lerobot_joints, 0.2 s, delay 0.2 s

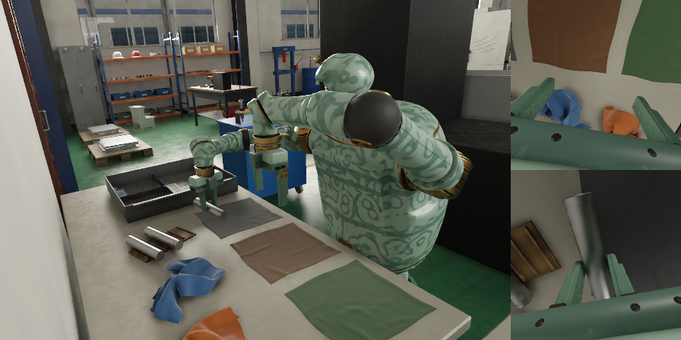R joints 77 70 -59 114 -139 121 76, 465 -363 74, 1 -1 -100, -97 -23 0, 32. L joints 137 13 -97 103 153 -102 118, 413 -1 236, 0 0 -100, 0 100 0, 110. Torso joints 215. Base. Camera 790 693 570, -42 -85 -32, -89 46 -7
{"right_j1.pos": 76.7, "right_j2.pos": 70.0, "right_j3.pos": -59.3, "right_j4.pos": 113.9, "right_j5.pos": -138.6, "right_j6.pos": 121.4, "right_j7.pos": 75.8, "right_grip.pos": 29, "left_j1.pos": 136.6, "left_j2.pos": 13.4, "left_j3.pos": -96.6, "left_j4.pos": 103.1, "left_j5.pos": 153.1, "left_j6.pos": -102.1, "left_j7.pos": 118.2, "left_grip.pos": 100, "t1.pos": 214.6, "forward.pos": 0.0, "left.pos": 0.0, "turn_left.pos": 0.0}

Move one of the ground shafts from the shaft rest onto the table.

{"right_j1.pos": 70.7, "right_j2.pos": 78.9, "right_j3.pos": -55.4, "right_j4.pos": 124.6, "right_j5.pos": -133.6, "right_j6.pos": 117.5, "right_j7.pos": 86.4, "right_grip.pos": 20, "left_j1.pos": 136.6, "left_j2.pos": 13.4, "left_j3.pos": -96.6, "left_j4.pos": 103.2, "left_j5.pos": 153.1, "left_j6.pos": -102.1, "left_j7.pos": 118.2, "left_grip.pos": 100, "t1.pos": 214.7, "forward.pos": 0.0, "left.pos": 0.0, "turn_left.pos": 0.0}
